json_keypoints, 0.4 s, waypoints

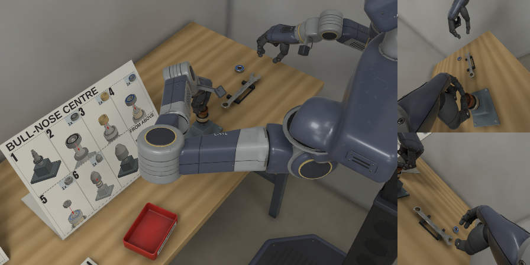R 428 -238 152, 28 -2 -96, 95 17 27, 33, tips 15 23 125, 24 71 126, 6 70 125, -10 40 66, -21 40 59. L 476 50 116, 0 0 -100, -25 97 0, 4, tips 16 -32 107, 19 -59 109, 6 -44 63, -10 -42 56, -22 -41 51. Base. Camera -100 815 1077, 41 -53 -75, -79 -61 0
{"right": {"points": [395.1, -235.2, 267.6, 403.3, -242.7, 145.2, 453.3, -233.6, 159.4], "thumb": [15.2, 22.5, 125.0], "index": [24.2, 70.6, 125.6], "middle": [6.1, 70.0, 125.4], "ring": [-9.7, 40.0, 65.8], "little": [-21.2, 39.6, 59.1]}, "left": {"points": [476.7, 50.0, 236.1, 473.3, 61.9, 116.1, 479.4, 38.3, 116.1], "thumb": [15.7, -32.5, 107.2], "index": [18.8, -59.3, 109.0], "middle": [6.3, -44.4, 62.7], "ring": [-9.7, -41.8, 56.4], "little": [-21.9, -41.5, 51.0]}, "base": [0.0, 0.0, 0.000]}

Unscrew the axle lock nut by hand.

{"right": {"points": [395.3, -235.3, 267.5, 403.3, -242.9, 145.1, 453.7, -233.8, 159.3], "thumb": [15.4, 22.6, 125.0], "middle": [6.1, 69.7, 125.4], "ring": [-9.8, 39.9, 65.8], "little": [-21.8, 39.7, 59.1]}, "left": {"points": [475.5, 52.3, 233.8, 468.2, 59.8, 113.8, 481.6, 44.9, 113.8], "thumb": [21.3, -54.4, 92.1], "index": [23.5, -35.4, 91.6], "middle": [6.3, -44.6, 62.7], "ring": [-10.7, -42.7, 55.5], "little": [-21.6, -41.6, 50.8]}, "base": [0.0, 0.1, 0.000]}
